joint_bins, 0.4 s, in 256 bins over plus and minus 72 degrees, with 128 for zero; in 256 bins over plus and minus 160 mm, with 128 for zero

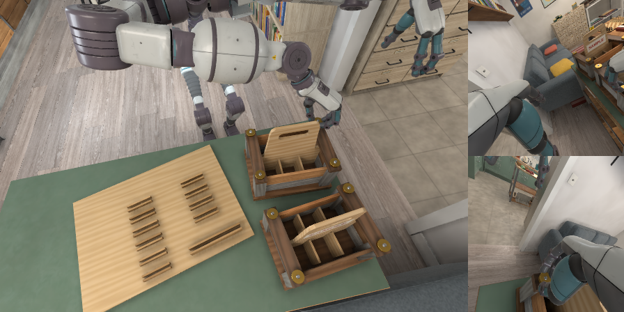R joints 148 13 -109 100 78 -45 55, 714 230 913, 0 2 -100, 73 69 2, 17, tips 22 39 152, 34 77 154, 8 76 153. L joints 83 72 -13 110 72 -93 24, 679 498 1046, 0 1 -100, -100 -1 0, 119, tips 21 14 152, 30 -130 154, 6 -130 154. Torso joints 280. Camera 1089 -155 1523, -49 11 -86, 34 94 -7

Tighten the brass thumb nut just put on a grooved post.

129 117 131 128 116 87 191 7 124 108 136 130 138 132 128 136 132 128 128 128 128 128 128 128 255 128 128 128 128 128 128 128 128 128 128
